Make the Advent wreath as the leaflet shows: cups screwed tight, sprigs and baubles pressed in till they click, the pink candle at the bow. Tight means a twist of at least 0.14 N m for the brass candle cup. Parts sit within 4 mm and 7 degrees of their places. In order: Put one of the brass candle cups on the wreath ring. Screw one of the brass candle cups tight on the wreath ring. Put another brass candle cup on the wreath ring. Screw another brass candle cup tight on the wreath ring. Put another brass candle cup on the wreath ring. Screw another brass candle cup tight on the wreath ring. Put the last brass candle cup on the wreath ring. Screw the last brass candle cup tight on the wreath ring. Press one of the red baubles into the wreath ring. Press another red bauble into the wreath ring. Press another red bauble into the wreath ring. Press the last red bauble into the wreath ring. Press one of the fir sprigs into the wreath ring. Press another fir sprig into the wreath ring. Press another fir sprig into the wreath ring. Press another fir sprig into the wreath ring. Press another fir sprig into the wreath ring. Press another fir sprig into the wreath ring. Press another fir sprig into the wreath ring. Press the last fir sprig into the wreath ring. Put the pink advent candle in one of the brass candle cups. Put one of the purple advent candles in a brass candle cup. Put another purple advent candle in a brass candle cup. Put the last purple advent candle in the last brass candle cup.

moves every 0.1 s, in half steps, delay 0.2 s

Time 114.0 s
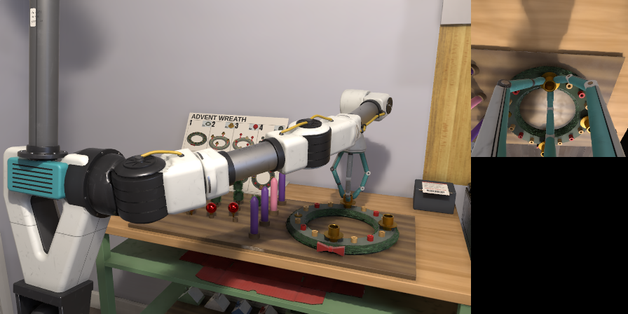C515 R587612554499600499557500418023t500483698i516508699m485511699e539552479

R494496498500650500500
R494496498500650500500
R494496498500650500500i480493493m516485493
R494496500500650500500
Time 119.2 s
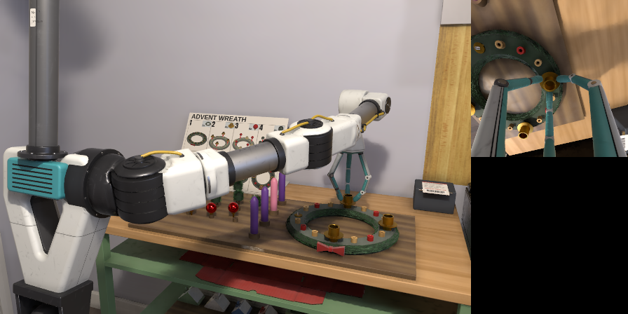C515 R587612555501600499595500532035t500476699i520512699m480512699e540552478

R495496496500508500500t500502500i498498500m502499500
R495496496500522500500t500504500i496497500m504498500
R495498496501562498500t500504500i496497500
R496498498501604498500t500504500i496498500m504498500
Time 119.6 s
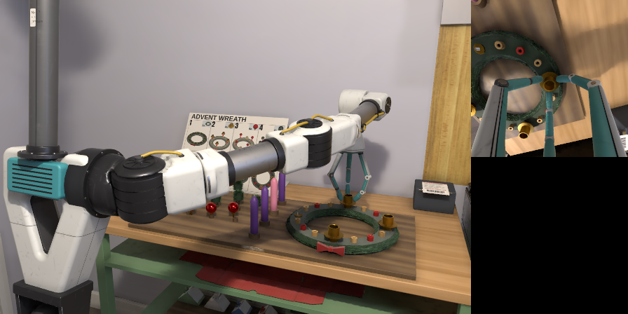C515 R587612555500600498596500529032t500478699i519511699m481511699e540552479

R496498498501634498500t500501500i497499499m502498499
R497496497500646500500t500506498i490495497m508495497
R496496498500648500500t500512496i484491494m515490494
R494496498500650500500t500513495i481491493m518488493
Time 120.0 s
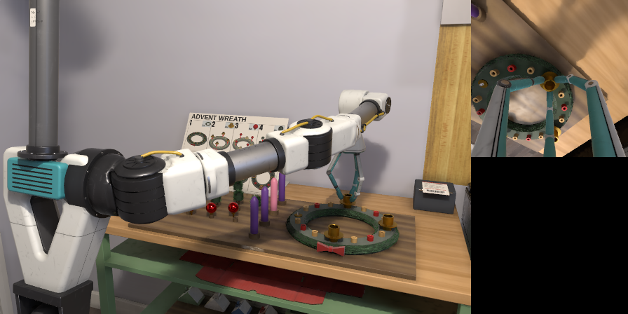C515 R587612554500600498595499470026t500481699i517509699m483511699e540552479

R494496498501650498500
R495496496501650498500
R495496496501650498500i481493493m516488493
R495494496500650500500
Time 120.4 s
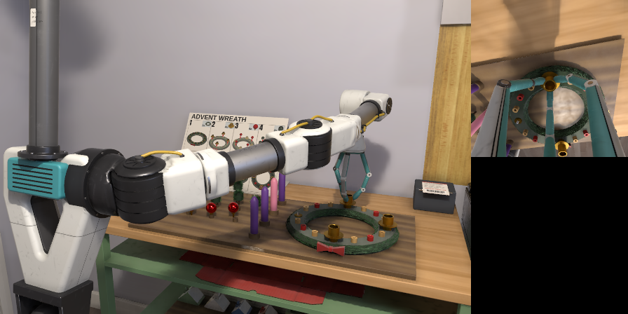C515 R587612554499600499537499407023t500483698i517507699m485510699e539552479

R495494496500650500500
R494494498500648500500
R494496498500648500500
R494496498501648498500
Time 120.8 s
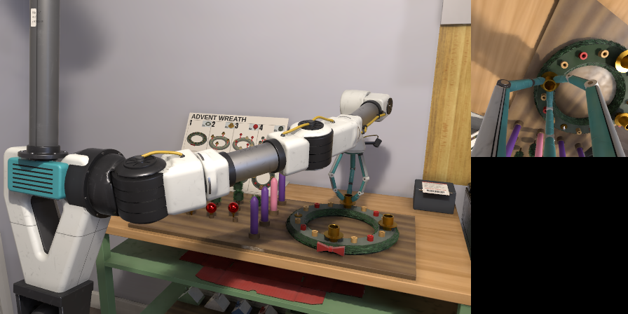C515 R587613554499600500451499413023t500483698i516507699m485509699e540552478

R494496498501650498500
R494496498500650500500i480494493
R494494498500650500500e494494510
R494494498500650500500
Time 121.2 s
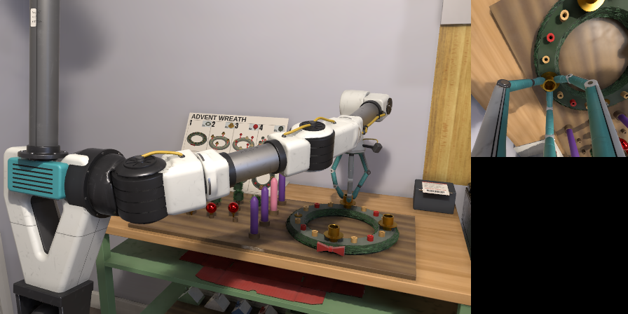C515 R586613554500600501402500483023t500483698i516507699m485509699e540553477

R494494498500650500500
R494494498500644500500i478498493m513485494
R494496498500494500500i476501493m510483494
Ri477506494m509478494
